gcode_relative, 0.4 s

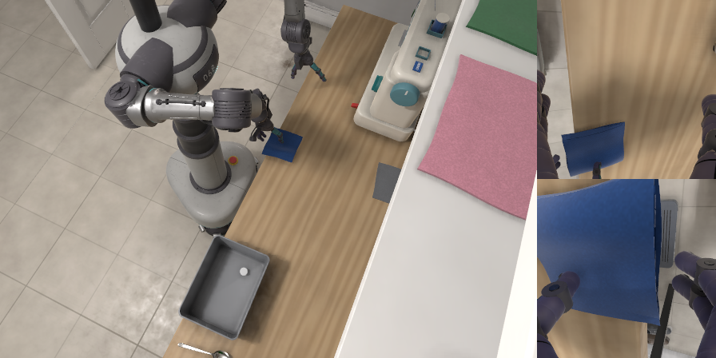R 288 17 801, 35 0 -94, -94 -1 -35, 53, tips 0 -33 96, 8 32 97, -8 31 97. L 320 205 902, 31 0 -95, 95 0 31, 83, tips 0 50 96, 8 -50 97, -8 -49 97. Camera 505 -493 1845, -15 34 -93, 91 42 0

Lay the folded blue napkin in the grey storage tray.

T1 G91 G1 X9.5 Y2.1 Z-19.4 A0.0 B-10.1 C-0.1 S57.4
T1 M100 (thumb) 0.0 0.8 0.1
T1 M100 (index) 0.0 -0.9 0.1
T1 M100 (middle) 0.0 -0.7 0.1
T2 G91 G1 X0.0 Y0.1 Z0.0
